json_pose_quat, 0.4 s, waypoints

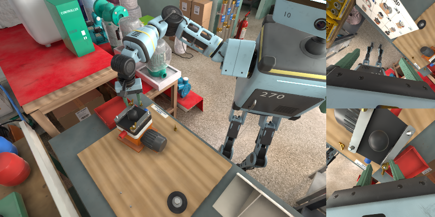R 288 -665 198, 0 2 -100, 45 -89 -2, 48. L 431 -21 480, 0 0 -100, 0 -100 0, 110. Base. Camera 782 -348 772, -64 -22 -74, -29 96 -3
{"right": {"position": [0.288, -0.665, 0.198], "rotation": [0.008, -0.972, -0.234, -0.002], "gripper": 0.048}, "left": {"position": [0.431, -0.021, 0.480], "rotation": [0.001, 1.000, 0.001, 0.000], "gripper": 0.110}, "base": [0.000, 0.000, 0.000]}

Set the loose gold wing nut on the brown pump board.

{"right": {"position": [0.284, -0.676, 0.198], "rotation": [0.006, -0.973, -0.233, 0.000]}, "left": {"position": [0.432, -0.020, 0.480]}}
